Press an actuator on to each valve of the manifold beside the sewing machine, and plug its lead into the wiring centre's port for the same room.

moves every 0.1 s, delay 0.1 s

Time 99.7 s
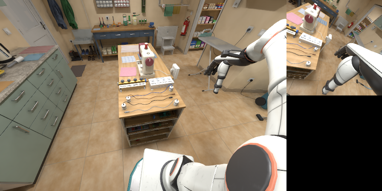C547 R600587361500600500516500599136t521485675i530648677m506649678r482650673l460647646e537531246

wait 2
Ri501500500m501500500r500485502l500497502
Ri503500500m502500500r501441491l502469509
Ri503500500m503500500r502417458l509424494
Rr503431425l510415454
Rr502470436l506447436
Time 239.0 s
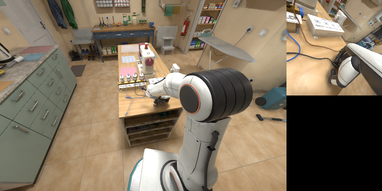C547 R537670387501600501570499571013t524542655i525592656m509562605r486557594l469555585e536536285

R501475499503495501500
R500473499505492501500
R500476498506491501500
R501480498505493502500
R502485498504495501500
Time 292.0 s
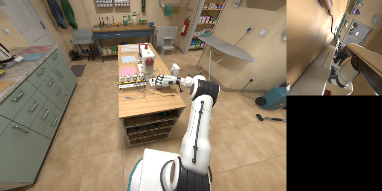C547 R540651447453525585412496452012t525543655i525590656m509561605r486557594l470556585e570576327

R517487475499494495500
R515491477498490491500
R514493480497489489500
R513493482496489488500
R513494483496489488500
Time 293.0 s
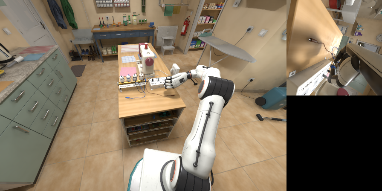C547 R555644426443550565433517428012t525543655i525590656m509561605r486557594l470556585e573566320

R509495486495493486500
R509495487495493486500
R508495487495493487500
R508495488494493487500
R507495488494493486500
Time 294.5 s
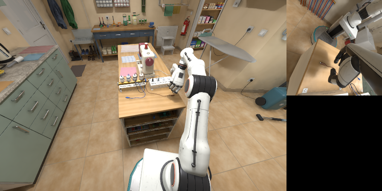C547 R568649408481595524483521404012t525543655i525590656m509561605r486557594l470556585e559568325

R502512497494495487500
R501513498494494486500
R501512498494494486500
R500512499494494486500
R499513499494494487500
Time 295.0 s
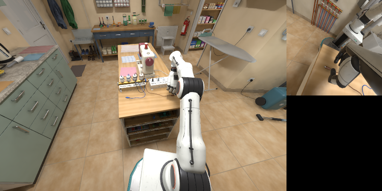C547 R570656407503599512498512401012t525543655i525590656m509561605r486557594l470556585e553575331

R498513499495494488500
R498512499496495489500
R498509500497496491500
R499505500498497494500
R500501499499498497500
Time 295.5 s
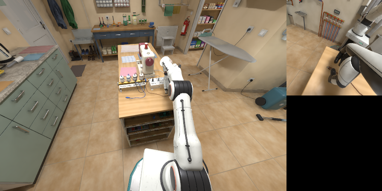C547 R571662406522598504509502400012t525543655i525590656m509561605r486557594l470556585e546583335

hold
R500500499500500500500
hold
hold
hold
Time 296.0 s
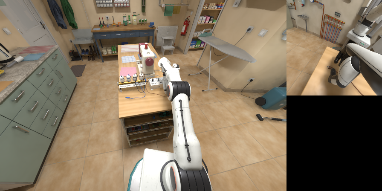C547 R571663407526597503511500401012t525543655i525590656m509561605r486557594l470556585e545584336

hold
R501499498
R502499498
hold
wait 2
R500502498
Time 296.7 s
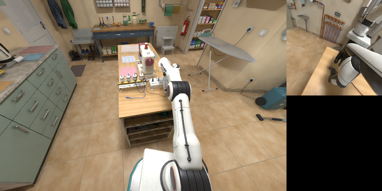C547 R571663406526597503511500401012t525543655i525590656m509561605r486557594l470556585e545584336

R500506498
R500511499500501500500
R499513499
R499512499
R499507499
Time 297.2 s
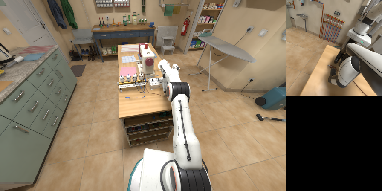C547 R571668406526597502510500401012t525543655i525590656m509561605r486557594l470556585e545586336

R500503498
hold
R500499499
hold
hold
hold
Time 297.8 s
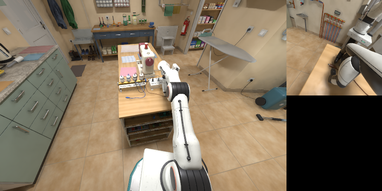C547 R570670406526597503510500401012t525543655i525590656m509561605r486557594l470556585e545586337

R501500499
R501501499
R501502499
R500502499
hold
R500502498
R500499499
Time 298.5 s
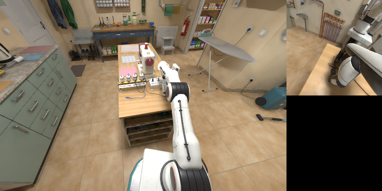C547 R570671406526597503510500401012t525543654i525590656m509561605r486557594l470556585e545586337

hold
R501499499
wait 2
Rt499500500
Rt499505500i500496500
R501501499t500505500
Ri500495500
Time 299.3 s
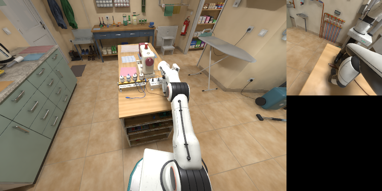C547 R571671406526597503510500401011t524544654i525590656m509561605r486557594l470556585e545586337

Rt500502500i500495500
hold
Rt500502500i501495500
Rt500503500i501496500
Ri501496501
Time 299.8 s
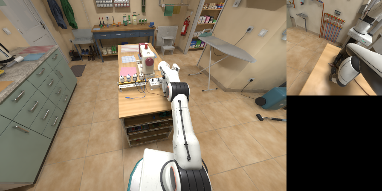C547 R571671406526597503510500401001t524549654i526582656m509561605r486557594l470556585e545587337

Rt500498500i499500500
Rt500500499i500499499m500500499r500500499l500500499
Rt500502499i500498498m500499495r500500496l500500496
Rl501500496
Rt500503500i500497499m500500495r500500496l501501496
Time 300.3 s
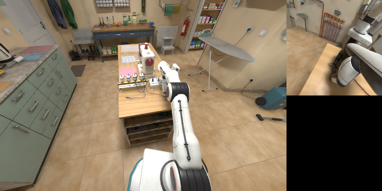C547 R571671406526597503510500401000t525550653i526580656m509561602r486557591l470556582e545587337

Rm500500495r500500496l501501496
Rr500500496
Rm500500496r500501496l500500497
Rm500500496r500501496l500501497
Rt500503499m500501497
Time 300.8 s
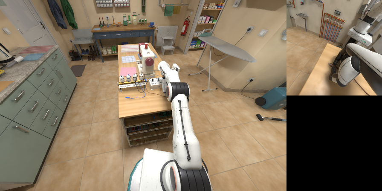C547 R571671406526597503510500401000t525550654i526579656m510561595r486558585l470557577e545587337

Rm500501497r499501498l500501498
hold
Rm500501499r499502498l500501499
R500499499
R500495499
R501492499t500502500
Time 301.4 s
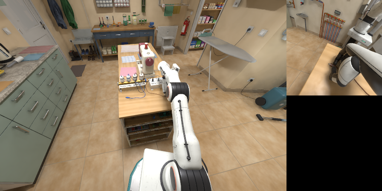C547 R571671406526597503510500401000t525550654i526580656m510563592r485560581l469559574e545587337

R501489500t500501500i500498500m500500501r500500501l501499501
R501490499501501501500m500500503r500500503l501499503
R501491499501502503500r500499503
R502491498502503505500t500503500m499500503l500499502
R503490498504505508500
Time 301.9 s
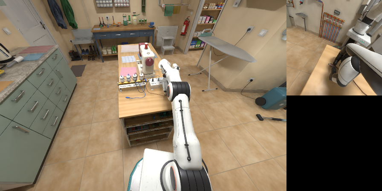C547 R571667407524597503509501400000t524550654i526580657m510563594r486559584l470558576e546585336

R503488498505506511500
R503486499506507513500
R502486500506507513500
R501486502507507513500
R500487503507507514500
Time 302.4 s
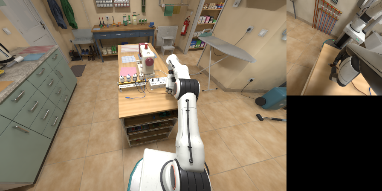C547 R570661407506599511496511401000t524551655i526580657m509562595r486559585l469557577e552577332

R501488504507507513500
R500489505508507513500
R498490506508506514500
R498490507508506514500
R498490508507507513500t501502499i501497499m500500501r500500501l501500501
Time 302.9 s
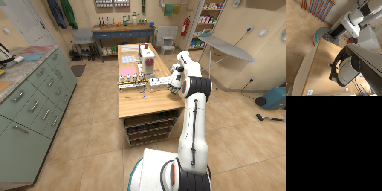C547 R569655411484595525480522405000t524551655i526580657m509562595r486559585l469557577e560571327

R498490507507507513500t501503498i501496498
R499489507508507513500t501502499
R499489507508507513500
R498489507507507513500i500497499
R497490508507507513500
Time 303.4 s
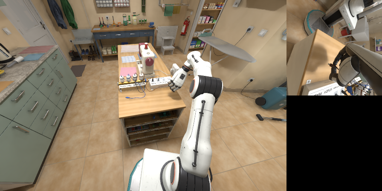C547 R566649417467585541461528412000t524551655i526579657m509562596r486559586l470557578e566568323

R496492510507507513500
R496494511507507514500
R495497511507507513500
R495499512507508513500t500503499
R494500513507508513500i501496498m500500499r500500499l500500499
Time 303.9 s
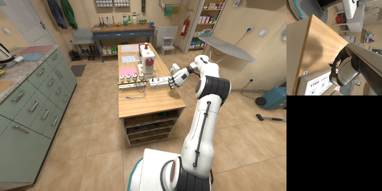C547 R563645424455569557443526422000t524551655i526579657m509562596r486559586l470557578e571567321

R495502514507509513500t501504499r500501498
R495502514506509513500i501495498m500501498r500501497l500501498
R494501514506509513500t501504498m500501497l500501498
R493500514506509513500r500501498
R493500515505510512500m500500498r500501498
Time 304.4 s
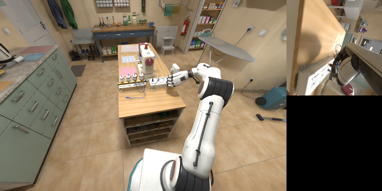C547 R560645432451552570427519434000t524551655i526579657m509563594r486559584l469558576e574568321

R493500516505510512500
R492501517505510512500
R492501518505511512500
R492501519505511510500
R492504519504511509500
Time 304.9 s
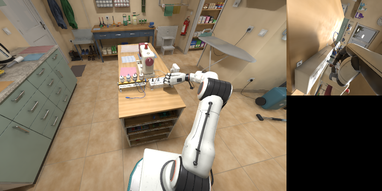C547 R556644444457533584412504453000t525551654i526578657m509563592r486560582l469558575e575571322

R493507517503508507500
R495510515502505504500
R497507511
R499504504501501501500
Rl501500499
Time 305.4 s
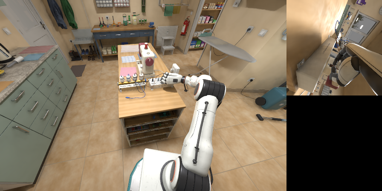C547 R554648453465525590407496464000t525551654i526578657m509563592r486560582l469558575e574575326

R500499498500500500500t500502499i500497498m500500501r500500501l501500500
Rm500499503r500499502l501499502
Rr500499503
Rm500500503l500499502
hold
